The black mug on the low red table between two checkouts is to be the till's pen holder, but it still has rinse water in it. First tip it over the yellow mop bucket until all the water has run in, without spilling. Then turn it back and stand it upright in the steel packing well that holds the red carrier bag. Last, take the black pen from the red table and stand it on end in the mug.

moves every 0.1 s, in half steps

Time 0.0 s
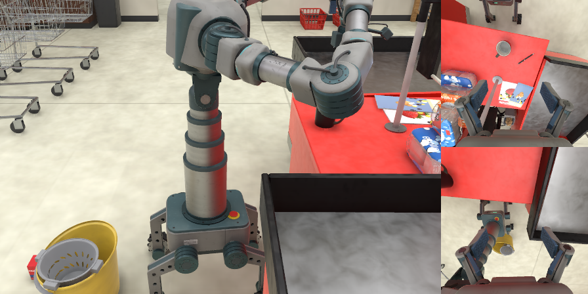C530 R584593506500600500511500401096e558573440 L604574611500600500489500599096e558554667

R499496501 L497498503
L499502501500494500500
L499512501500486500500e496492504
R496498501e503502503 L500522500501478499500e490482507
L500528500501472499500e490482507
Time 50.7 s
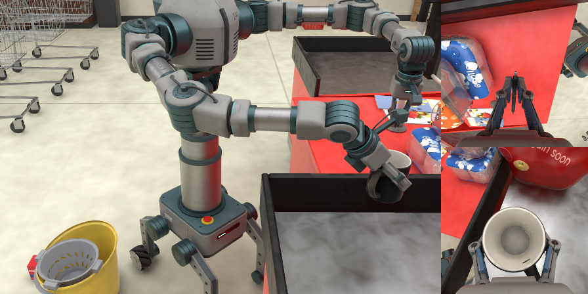C530 R594621433568571520529500404076e481586450 L628627510502600510402500517010e614566584

R497510509
R499530516
R500554523
R500572525500502500500
R502586521500506500500
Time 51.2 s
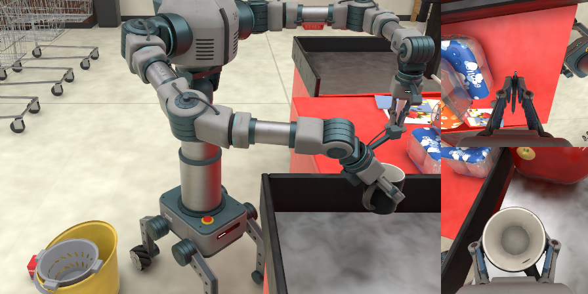C530 R595635438568571520528500404076e481592451 L628627510502600510402500517010e614566584

R503590517500508500500
R499582510
R496568507499504499500
R494552503
R496538501
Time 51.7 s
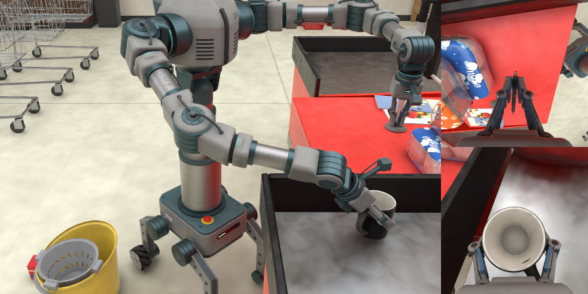C530 R596656440569571517524500403076e483602456 L628627510502600510402500517010e614566584

R496526501
R496522501500500500520
R497510500
R496502501
hold
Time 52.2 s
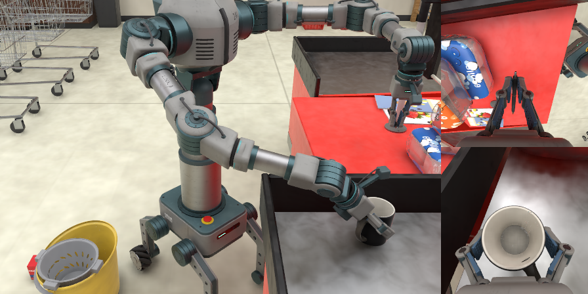C530 R596660440569571517524500403096e484605458 L628627510502600510402500517010e614566584

hold
hold
hold
hold
R499494501
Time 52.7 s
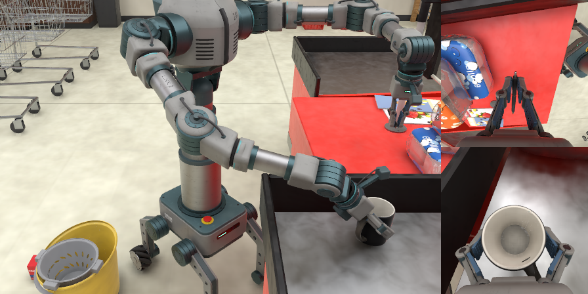C530 R596660440569571517524500403096e484605458 L628627510502600510402500517010e614566584

hold
hold
hold
R480480497
R463462495
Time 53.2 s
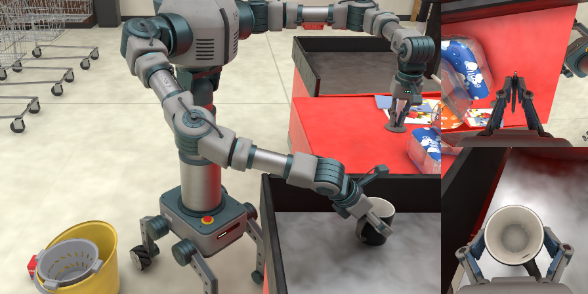C530 R594658439569571517524500403096e483604457 L628627510502600510402500517010e614566584

R450444491
R443436489
R439428485
R438422481
R433420482
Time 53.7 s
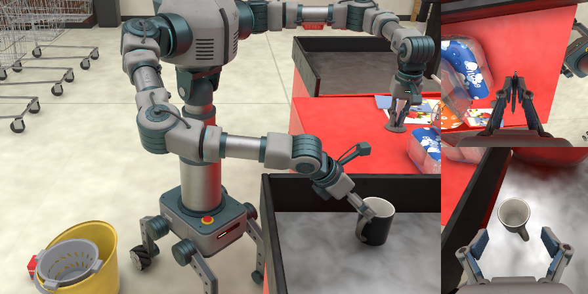C530 R579640435569571516524499403096e465597446 L628627510502600510402500517010e614566584

R433420485
R436426488
R443434489
R455448489
R466460492
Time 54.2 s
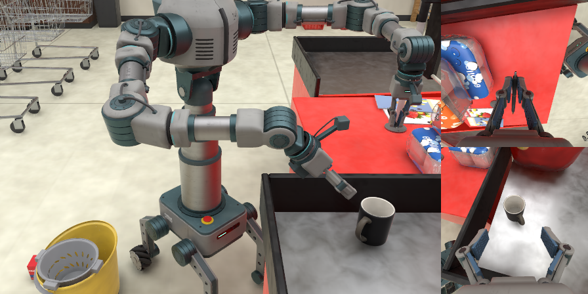C530 R565624432569571516524499403096e449589442 L628627510502600510402500517010e614566584

R480476495
hold
hold
hold
hold
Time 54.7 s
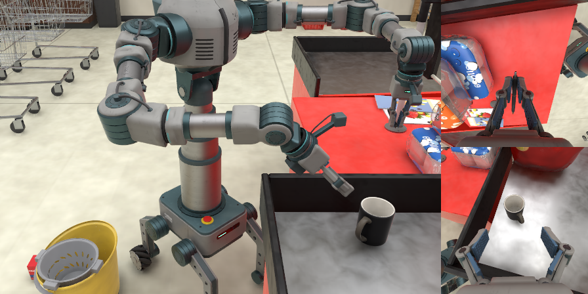C530 R563622432569571517524500403096e447588441 L628627510502600510402500517010e614566584

hold
R500498503
hold
hold
hold
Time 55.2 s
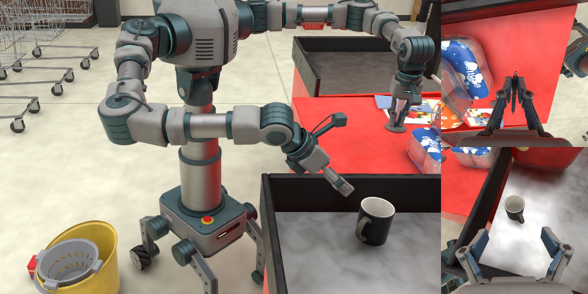C530 R563623432569571517524500403096e448588441 L628627510502600510402500517010e614566584

L493486490493502501500
L486476475484504504500
L478474459476506507500
L471478447470508510500
L470480437468508510500
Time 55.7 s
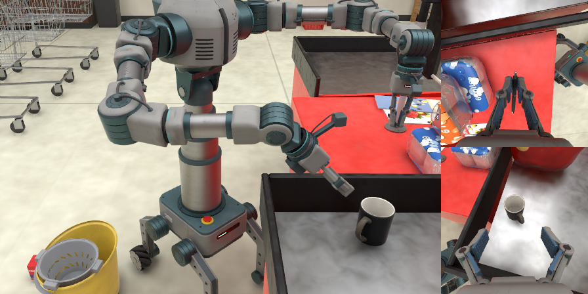C530 R563622432569571517524500403096e448588441 L623622500496599491403498523010e614567585

L467480431466508512500
L465480430463508512500
L467480431463508512500
L465482432463508512500
L465482430463506512500
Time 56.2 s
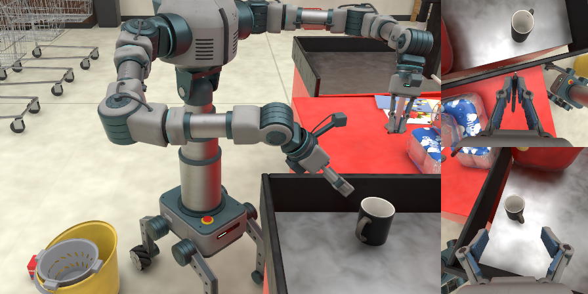C530 R563622432569571517524500403096e448588441 L614617481483591461405496531010e613571582

L464484428465506513500
L464484428465506513500
L465484430463506512500
L464484431463506512500
L463484432463504512500
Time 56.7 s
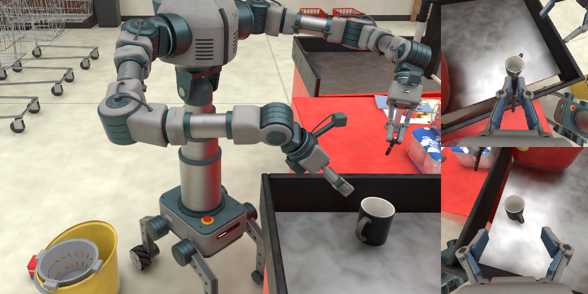C530 R563622432569571517524500403096e448588441 L605614461470571436408496538010e611579576

L461484431463504512500e484538470
L461488431463504512500
L461490431463502512500
L463494435465502510500
L467494442468502510500
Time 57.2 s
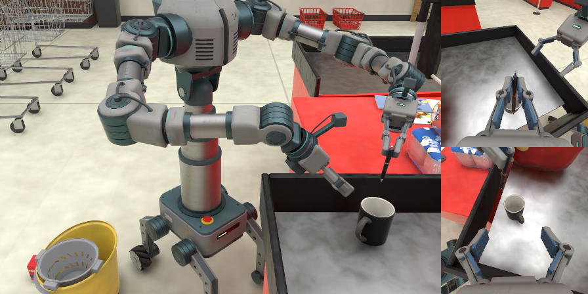C530 R563622432569571517524500403096e448588441 L595611443462544419409499542010e606591568

L474502458475500509500
L483510472480500506500
L490506487489500503500
hold
hold
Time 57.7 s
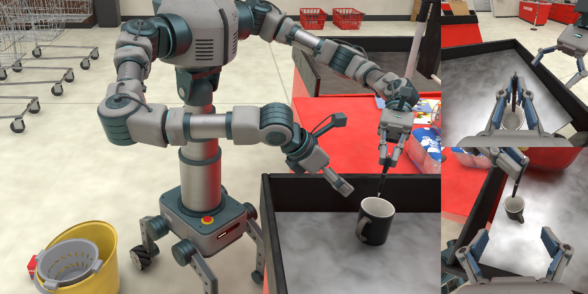C530 R563622432569571517524500403096e448588441 L592613437460533414409500542010e601599563

L499498504
hold
hold
L500518503
L500542503
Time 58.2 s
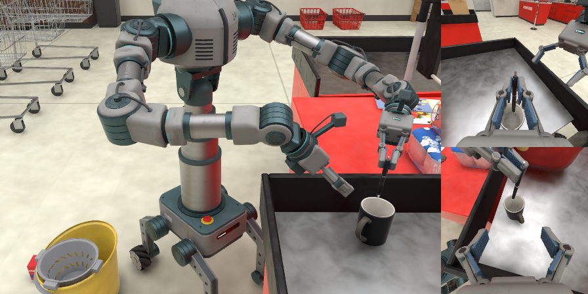C530 R563622432569570517524500403096e448588441 L592616437460533415410500543010e601600563

L500564503
L500574503
L503576500497498500500
L506570497
L501556499
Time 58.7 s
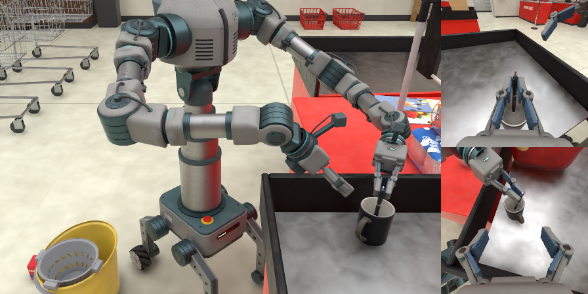C530 R563623432569571517524500403096e448588441 L593636436460532414409500542010e594610561

L497542503
L499530504
L497520503500500500534
L499510501
hold
